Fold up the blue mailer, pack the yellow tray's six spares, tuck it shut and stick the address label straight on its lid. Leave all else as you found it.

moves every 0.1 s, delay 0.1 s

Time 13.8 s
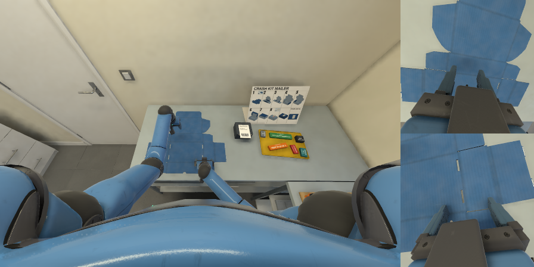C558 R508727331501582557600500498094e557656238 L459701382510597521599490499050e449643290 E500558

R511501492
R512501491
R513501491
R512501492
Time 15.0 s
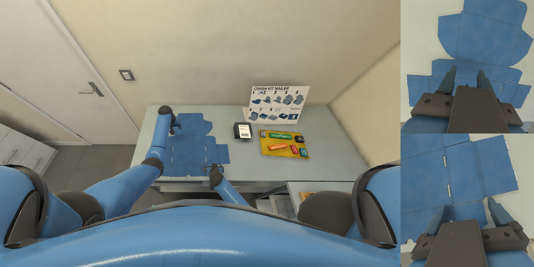C558 R523727320500582557600501498094e566654224 L459701382510597521599490499050e449643290 E500558

R513501492
R512500492
R512500492
R513500493
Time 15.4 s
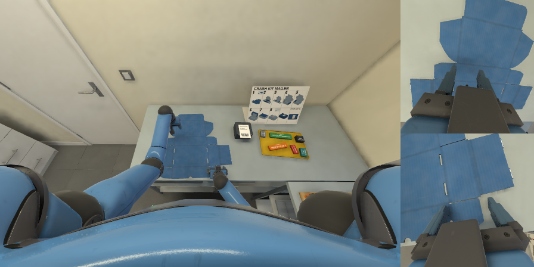C558 R528727317500582557600501498094e568652219 L459701382510597521599490499050e449643290 E500558

R512500493
R511500492
R512500492
R512501492
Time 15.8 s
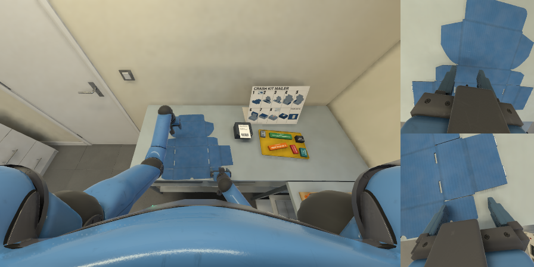C558 R533727313501582557600500498094e569651214 L459701382510597521599490499050e449643290 E500558

R510501494
R507501495
R504501497
hold
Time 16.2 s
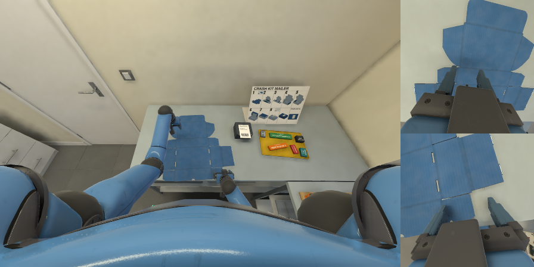C558 R536727311500582557600501498094e569650211 L459701382510597521599490499050e449643290 E500558

R501501500499499499500
hold
hold
hold
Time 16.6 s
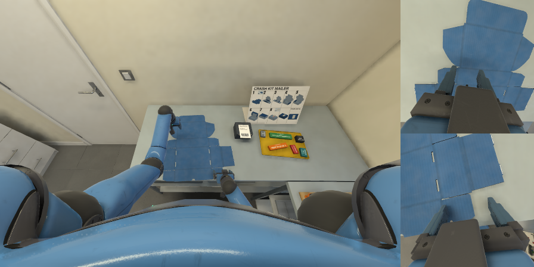C558 R536727311500582557600501499094e569650211 L459701382510597521599490499050e449643290 E500558

R500495500 L499501501500500500505
R498489501 L497502502501500500508
R487485509 L494503504
R476486517 L492504505501499501515
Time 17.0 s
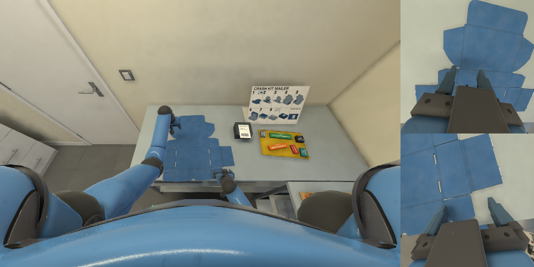C558 R534723312500582557600500499094e569650212 L457702383510597522599490499050e448643291 E500558

R467491522500499500500 L490504507502498501500
R463496524500498500500 L489505509503498501511
R462498525500498500500 L489505509
R463499525 L489504507502499501506
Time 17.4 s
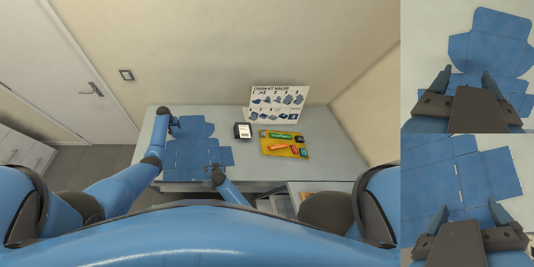C558 R519721323500582557600500501094e565654226 L453704387508597525600491501072e447642292 E500558

R463500524500499500500 L489504506502499501500
R462500523500498500500 L490505506502498501507
R462499523 L490504507503498501500
R463499523500498501500 L490503507503499501506
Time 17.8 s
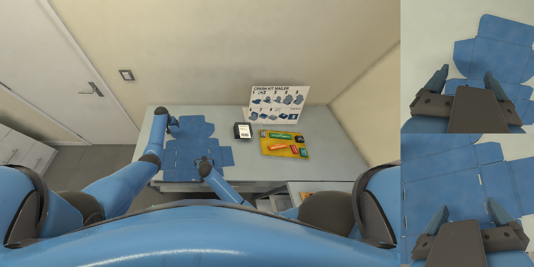C558 R502721334499582557600499503094e554656241 L448706390506596528600493503085e445641294 E500558

R464499523 L490504507502499501500
R468501521 L491504507502499501503
R477504515 L493504505
R487505509500499500500 L496502503501499500500
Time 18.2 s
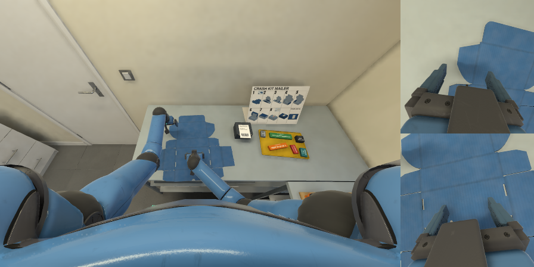C558 R489722342498582557600500504094e544655252 L445708393505595531600494504094e444640295 E500558

R495503504 L499500501
hold
hold
hold
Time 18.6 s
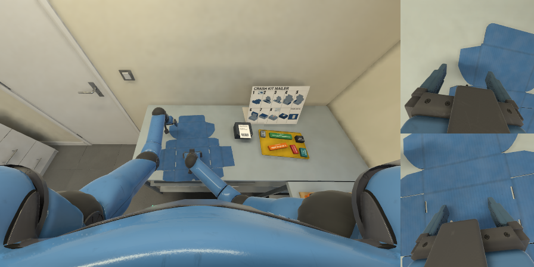C558 R487723344497582557600500505094e542655254 L444708393505595531600493505094e444639296 E500558

hold
hold
Re500504500 Le500504500
R500499500e501508499 L500499500e500508499
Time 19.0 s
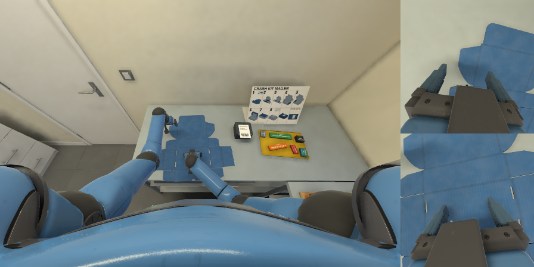C558 R488722344497582557600500505094e543655254 L444708393505595531600493505094e444639296 E500558

Re501510499 Le500511499
Re501512499 Le500512499
Re502514499 Le500514499
Re502516498 Le500516499
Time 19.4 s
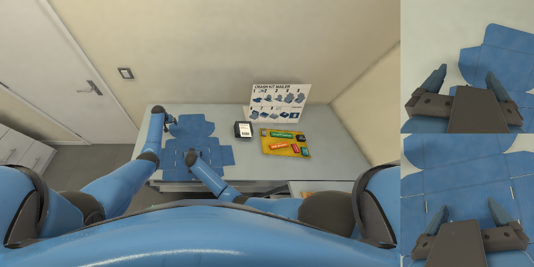C558 R487717344497582557600500505094e543655253 L444703393505595531600493505094e444640295 E500558

Re501517499 L500499500e500518499
Re501519499 Le500519500
R500499500e501520499 Le500520500
Re500520500 Le500520501
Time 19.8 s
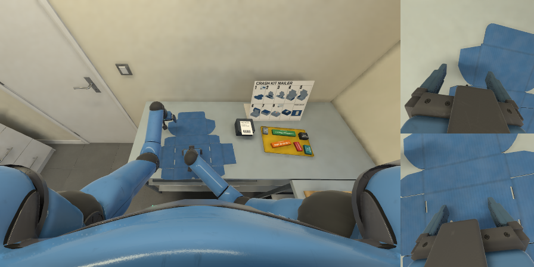C558 R487709344497582557600500505094e544655252 L444695393505595532600493505094e444640295 E500558

Re500520500 Le500519502
Re500520501 Le500518502
Re499520501 Le500518502
Re499520501 Le500518503
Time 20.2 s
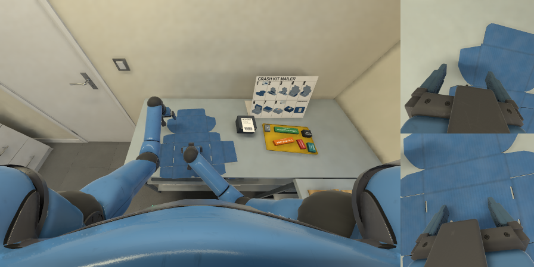C558 R487700344497582557600500505094e544655252 L444686393505595531600493505094e444640295 E500558

Re498520502 Le500518503
Re498520502 Le500518504
Re498520503 L500500500e500517504
Re497519503 Le500517505
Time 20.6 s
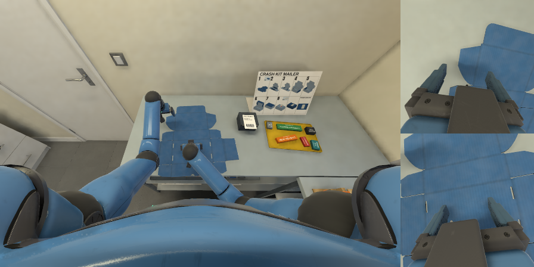C558 R487691344497582557600500505094e544655253 L444677393505595532600493505094e444639297 E500558

R500500500e497517503 Le500514504
Re498513503 Le500511504
R500501500e498510502 Le500509503
Re498509502 Le500507503
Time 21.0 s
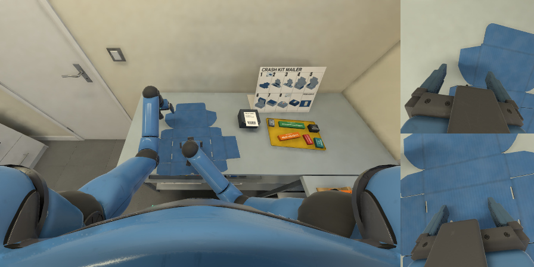C558 R487685344497582557600500505094e543655254 L444670393505595531600493505094e444638298 E500558

hold
L500501500
Re499502501 Le500502501
hold
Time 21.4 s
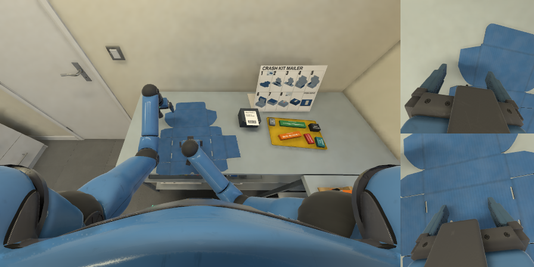C558 R487683344497582557600500505094e542655254 L444669393505595531600493505094e444637299 E500558

hold
hold
hold
R500501500 L501503500498500500500
R500502500 L502507500496500500500
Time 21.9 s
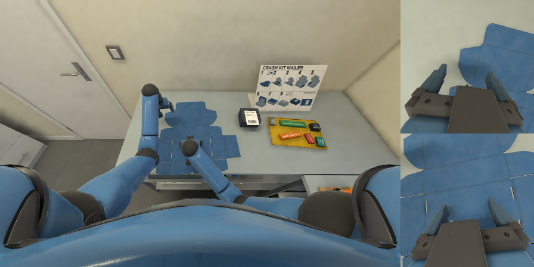C558 R487683344497582557600500505094e542655254 L444669393505595531600493505094e444637299 E500558

R501504501 L503513502493501500500
R501505501 L504519503490501500500
R500506500 L505521504489501500500
R500506500 L506522503489501500500
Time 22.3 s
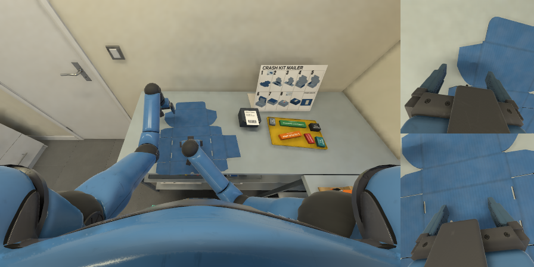C558 R488685344497582557600500505094e543655254 L446675394505598519600494504094e445631306 E500558

R500506500 L505521503489501499500
R500506500500501500500 L504518503490500499500
R500505500 L503513502493500500500
R500504500 L503509501496501500500
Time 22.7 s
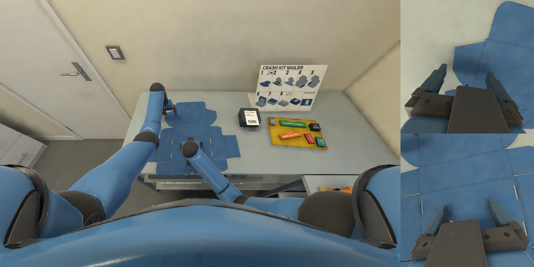C558 R488687344498582557600500504094e543655254 L448684396506600503600494505094e445621315 E500558

R500505500 L502505500498501500500
R500506500 L501503500499500500500
L500504501
L500505501
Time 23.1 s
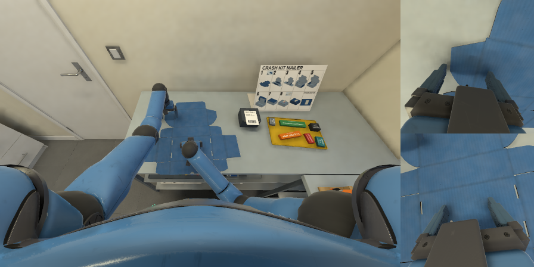C558 R487687345498582558600500504094e543655254 L448686396506600500600494504094e445619317 E500558

L500506501
L500506501
L500505501
L500504501
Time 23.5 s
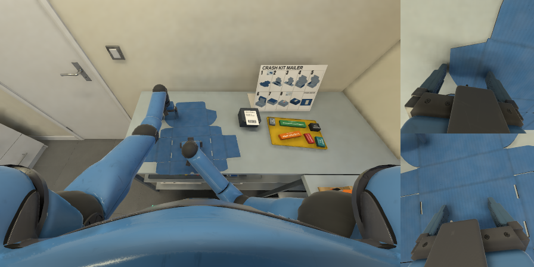C558 R487687345498582558600500504094e543655254 L448689396506600500600494504094e445619317 E500558

hold
hold
L501502501
L503502501
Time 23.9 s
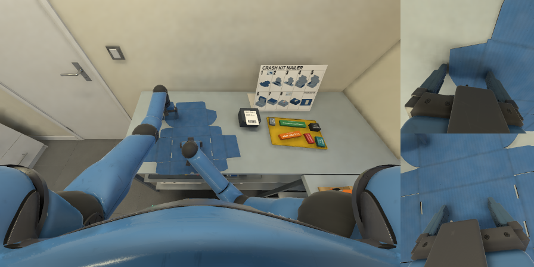C558 R487687345498581558600500504094e543655254 L449689396505600500600495504094e446618318 E500558

L505502501
L506502501
L507502502
L507502503
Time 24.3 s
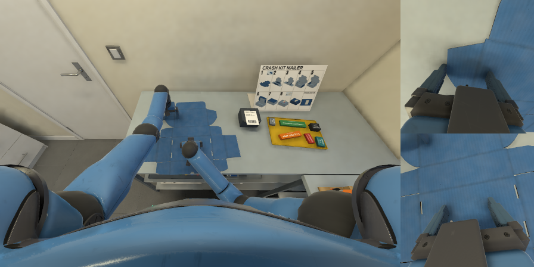C558 R488687345498581558600500504094e543655254 L450689397505600500600495504094e447618318 E500558

L507502504
L507502504
L506500503
L504498502
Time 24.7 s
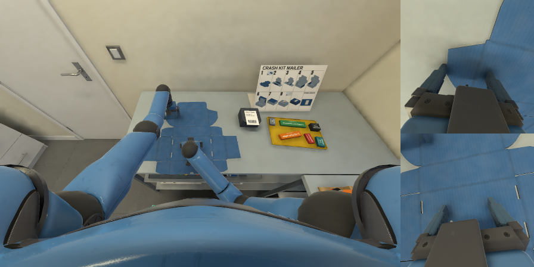C558 R488687345498582558600500503094e543655254 L452689398504600500600496504094e448616319 E500558

L503496501
L503494501
L503493501
L503492501
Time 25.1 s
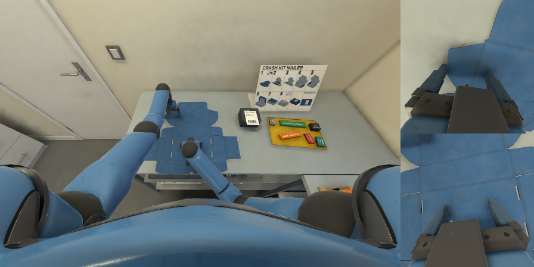C558 R488687345498582558600500503094e543655254 L452687398505600500600495504094e448616319 E500558

L504492500
L505491501
L505490501
L506489502
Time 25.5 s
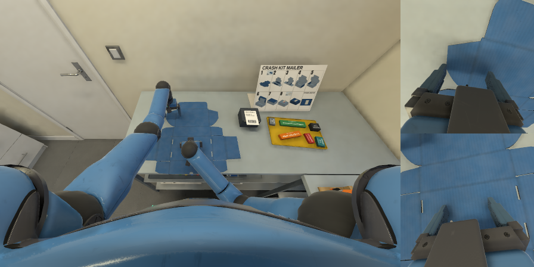C558 R487687345498582558600500503094e542655254 L454683398506600500600494504094e448617318 E500558

L507490502
L507490502
L507491501
L507492501
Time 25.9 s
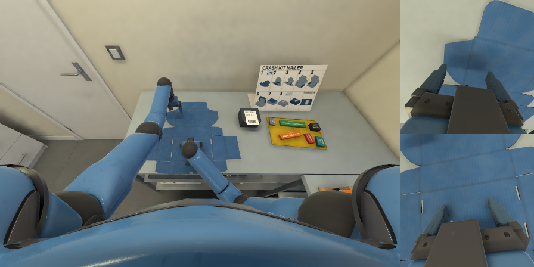C558 R487687345498582558600500503094e542655254 L457678398506600500600494504094e450617318 E500558

R500506500 L507492502
L508493501
L508495501
L507497501
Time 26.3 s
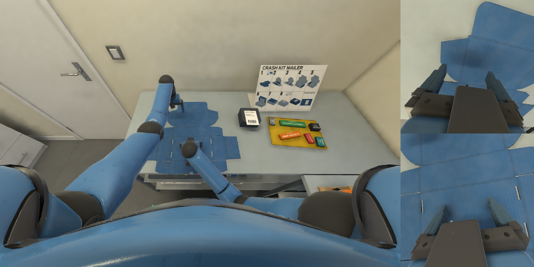C558 R487687345498582558600500503094e542655254 L461675398506600500600494504094e451616319 E500558

L505498501
L504499500
hold
L501500501
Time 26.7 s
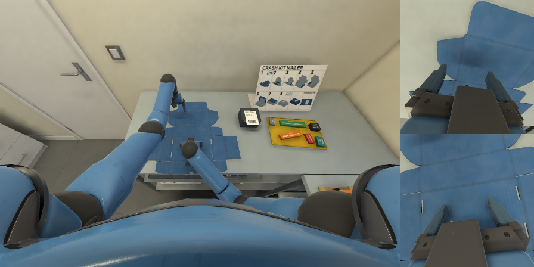C558 R487687345498582558600500503094e542655254 L463674398506600500600494504094e452616319 E500558

hold
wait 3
L499501501
L499502501
hold
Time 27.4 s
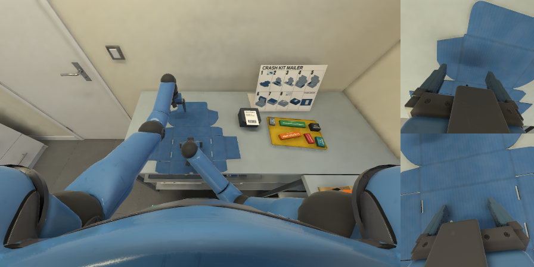C558 R487687345498582558600500503094e543655254 L463674398506600500600494504094e452616319 E500558

hold
hold
L497502500
R500507500 L494504500
R500508500 L490508500500501500500
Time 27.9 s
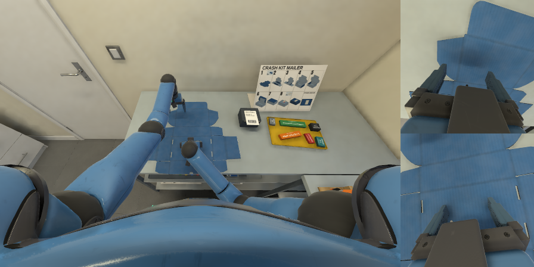C558 R487687345498582558600500503094e542655254 L462675398506600500600494504094e452616319 E500558

R500509500 L487512500
R500510500 L485514500500501500500
R500511500 L485514500500502500500
R501512500 L484515500
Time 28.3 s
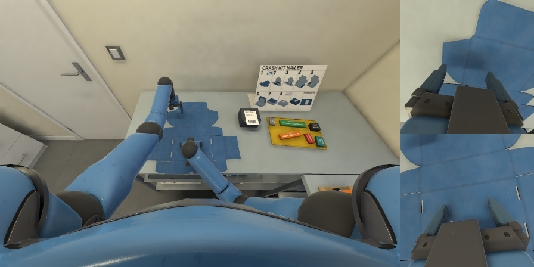C558 R487687345498581558600500503094e543655254 L456680398506600500600494502094e449617319 E500558

R501513500 L485516499500501500500
R501514500 L490518500
L495518501
R501515500 L499514502
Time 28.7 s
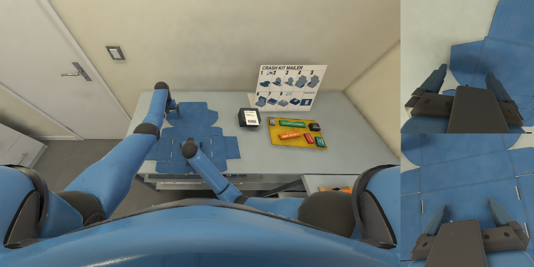C558 R487687345498581559600500503094e543655254 L451687397506600500600494501094e447617319 E500558

R501516500 L500509503
L500505502
hold
hold
